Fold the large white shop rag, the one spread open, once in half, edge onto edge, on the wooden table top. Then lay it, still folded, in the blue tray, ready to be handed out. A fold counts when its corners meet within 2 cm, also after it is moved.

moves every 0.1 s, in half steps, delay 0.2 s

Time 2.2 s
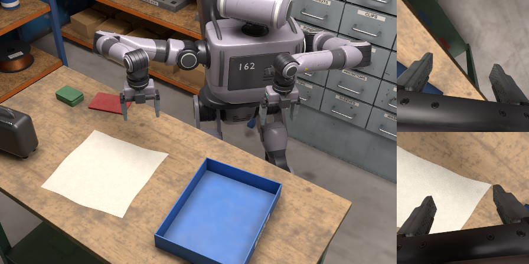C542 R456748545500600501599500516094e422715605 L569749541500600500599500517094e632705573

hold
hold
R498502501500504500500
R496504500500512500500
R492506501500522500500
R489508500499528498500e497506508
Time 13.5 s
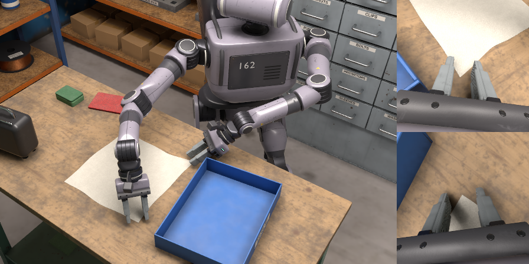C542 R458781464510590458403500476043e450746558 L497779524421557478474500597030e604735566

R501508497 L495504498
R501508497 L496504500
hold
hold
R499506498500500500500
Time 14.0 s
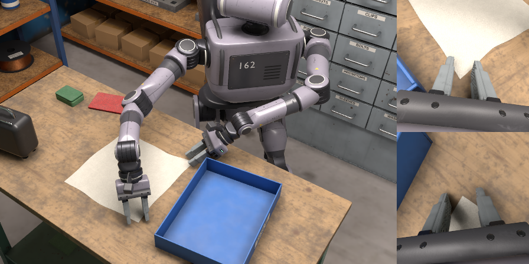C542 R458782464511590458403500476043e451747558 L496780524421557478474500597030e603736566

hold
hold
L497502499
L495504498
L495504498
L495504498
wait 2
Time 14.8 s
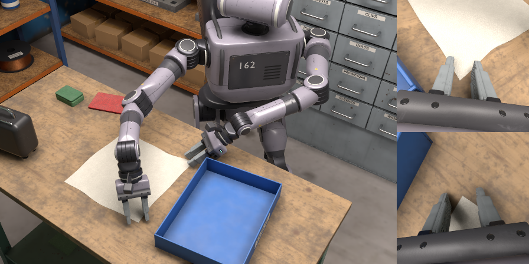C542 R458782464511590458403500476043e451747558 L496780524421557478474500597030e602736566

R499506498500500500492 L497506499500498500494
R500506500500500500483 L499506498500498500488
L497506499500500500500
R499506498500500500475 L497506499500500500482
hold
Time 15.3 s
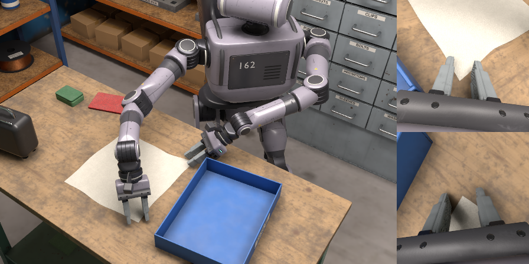C542 R458782464511590457403500476043e451747558 L495780524421557478473500596030e602736566

R498506501500500500483 L499506498500500500494
R497506499
R497506499503500501495 L498506496499500498495
hold
R500506500500500500500 L499506498
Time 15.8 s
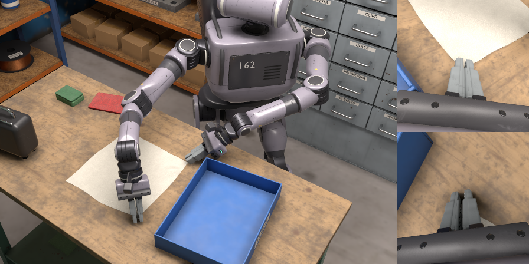C542 R458782464511590457403500476008e451747558 L495780524420556478474500597004e603737566

hold
R499506498 L497506499
L499506498502500499500
R500506500 L499504498
R500504500 L499502498
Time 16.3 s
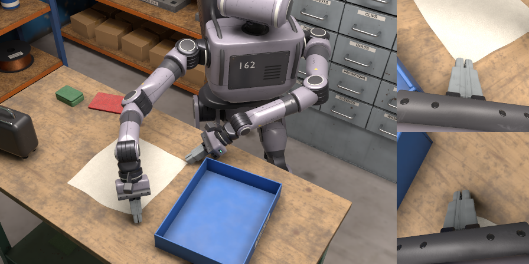C542 R458782464511590457403500476002e451747558 L495780524421557478474500596002e602736566

R501500502 L497498497
R503494501 L496492495
R501486502 L497486497
R501480502 L500482500
R500482500 L500482500
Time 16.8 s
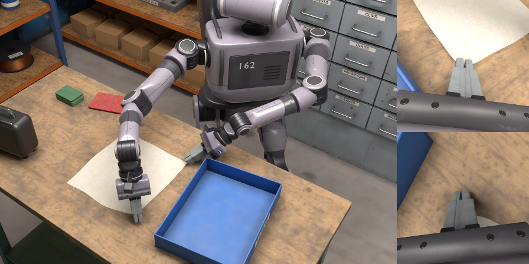C542 R458781464511590458403500476002e451747558 L495779523421557479474500596002e601737566

hold
hold
R500500500 L500500500
hold
R500496500 L501496502
R503480501503502503500 L503480503500498500500
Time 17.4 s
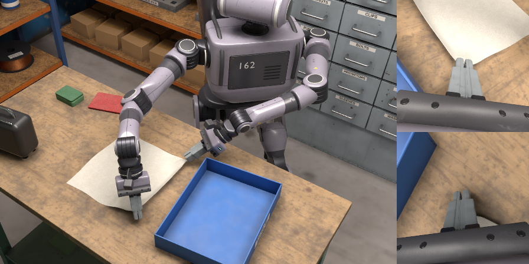C542 R458778464511590458403500476002e451745558 L494777523421557479474500596002e602735566

R506462504506502504500 L508462503500494500500e509452501
R511444504507504506500 L511444504500492500500e503412507
R511432506510504509500 L513430505500492500500e499388518
R514418507510504509500 L517418504498490501500e498380531
R517410508510506509500 L521412504498490501500e502392536
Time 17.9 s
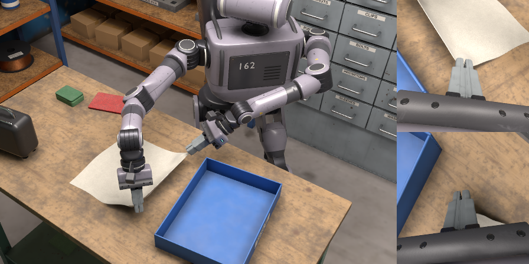C542 R460771465508592461403499477002e453741556 L496769524421557476470500595002e603724567

R523408512504506505500 L525408509499494503500e520416533
R528408514496504502500 L532408513498498505500e539438525
R529410516493504499500 L534410514498500505500
R530408515493504499500 L536410513499500507500
R533410516491504499500 L536410513497500508500
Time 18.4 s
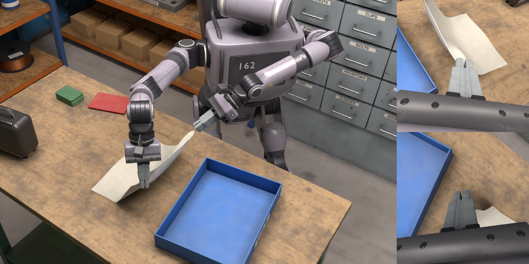C542 R466745468501593464402494482002e460727552 L503742526421554469464501593002e607698575

R536412517490504498500 L539412514497500508500
R538414518490504498500 L542414517498500510500
R542418521488504498500 L547418519496500511500
R538430527487504499500 L541430524496504511500
R521450534488504498500 L524450531497508508500
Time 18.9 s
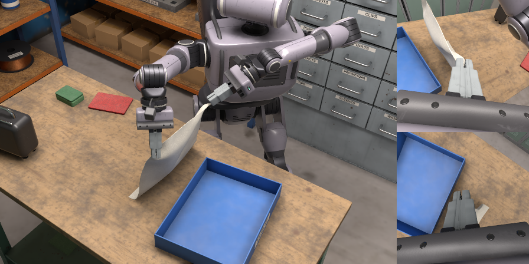C542 R475720473501590456401494486002e463716552 L514718530418546468463500593002e621689580

R484496539 L488498538499512503500
R455542541502500499500e423534533 L456542545501516497500
R438566544508500499500e415536545 L438564548502518495500
R439572546513500499500 L440566548502518495500
R443570544517498499500 L444568546502518495500
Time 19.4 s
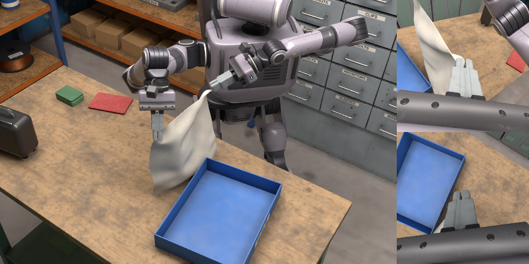C542 R473718483500587451401494489002e454718557 L512716540413544476473500596002e627688582

R442572542519498498500 L443570544501516493500
R444572541517500499500 L443568544501514493500
R446568543518500501500 L447566544500514496500
R453560538516500502500 L454560539500512500500
R457552531513500501500 L460552534500510504500
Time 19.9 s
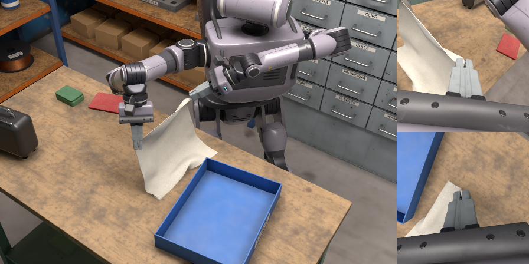C542 R459735494501593463401496488002e439728568 L498732551413549488486500599002e614695576

R465542526511500500500 L468538527500508504500
R476530519 L476528521500506504500
R487516510 L488516512
R495504504502500499500
hold
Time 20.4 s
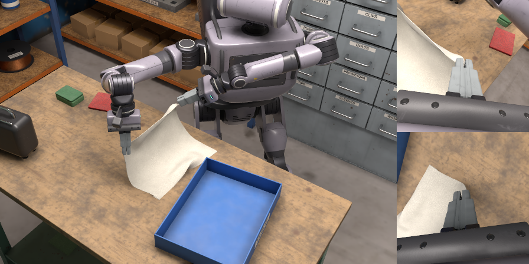C542 R448748502501596473401497487002e432733576 L487746560411546496495500600002e604702573

hold
hold
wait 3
R508504503503502501500 L517502495501500497500
R518508506507502501500 L538506486501498493500
R529514503512502502500 L551512476502494488500
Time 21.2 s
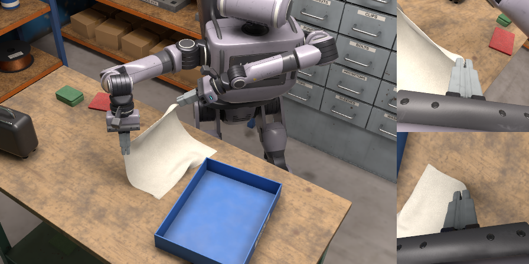C542 R448748502501597474401498487002e431733576 L487746560411546496495500600002e604702573

R536522493513502501500e519496474 L555522470500492485500e528476510
R541536478513504501500e527494467 L550534465502490484500
R542542467513504499500e531500465 L546542461503488486500
R540548466511502500500 L541548463502488488500
R536550467508502499500 L535548465502490488500
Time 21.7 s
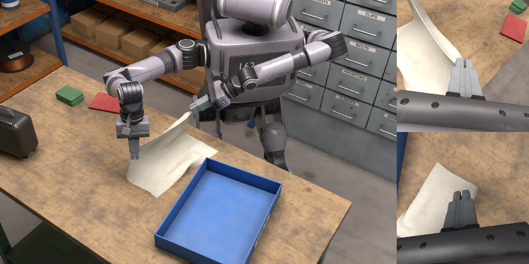C542 R455753502500599483401498489002e436732571 L498749555416554492490500600002e611698574

R529546472506502499500 L531546471502490488500
R525540476506502499500 L526540474501490491500
R522534480504502500500 L522536480501492493500
R521534482504502500500 L520536481501494493500
R521536482506502499500 L520538481501494491500
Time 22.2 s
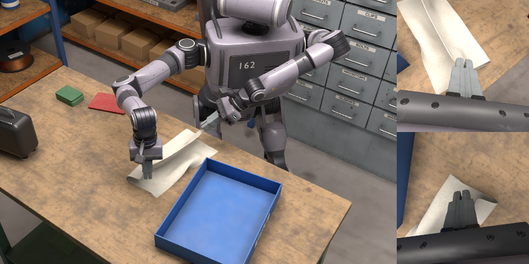C542 R465766493500600492400499492002e444735562 L509763545424563484480500598002e612698574

R520538481506502499500 L518538481501492491500
R518538481504502500500 L518536481502492490500
R517536484504502500500 L519536483502492490500e484502503
R516532487504502500500 L515534485503494492500e486504502
R511526491 L511526489500496496500
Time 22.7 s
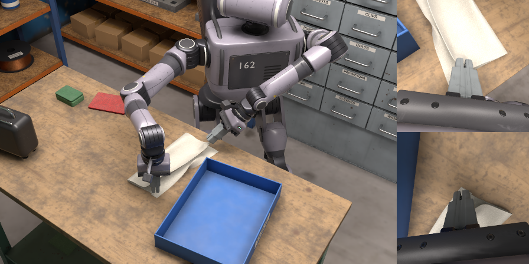C542 R470776488500600498400500493002e451737557 L514773540430569481473500596002e610699574

R506516493 L507516495
L504506498500498500500
L500500500
hold
R500496500 L498496501
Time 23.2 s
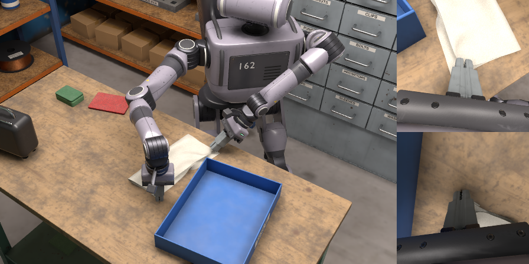C542 R473782486500600500400500494002e455739554 L517779538434572479470500595002e607700574

R495480504496500500500 L495482504500502500500
R491460508491500499500 L491462508501504502500
R485440511488500498500 L488442512499504503500
R483426512487500499500 L486430513500504504500
R482414514483500501500 L483420516500506504500
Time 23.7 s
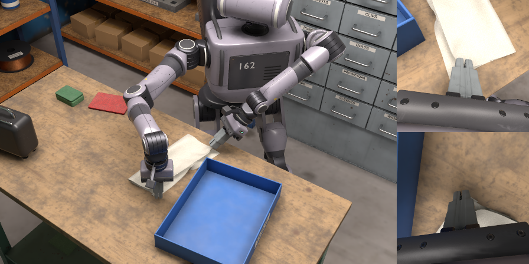C542 R472779486500600498400500494002e452738556 L516776538433572480471500596002e608698575

R484408513480500500500 L485410515500506504500
R486402513478500499500 L486404513499506503500
R489400509478500499500 L491404508499504503500
R495400504476500499500 L497402503500502504500
R504400498476500499500 L503402497500498504500
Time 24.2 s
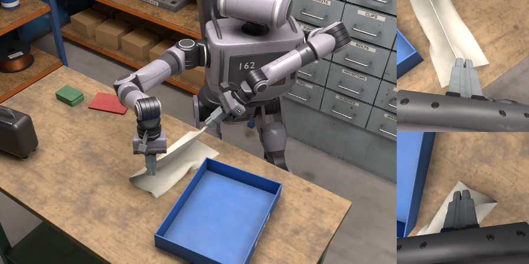C542 R468754490500598479400499494002e444731562 L512752542430569483476500597002e613692578

R509400492476500499500 L507402491500496504500e511472521
R514400487478500499500 L512404486499496503500
R518402486478500501500 L517404484497494503500
R518404486481500502500 L519406483500492504500
R518416486489500500500 L519416483499492503500
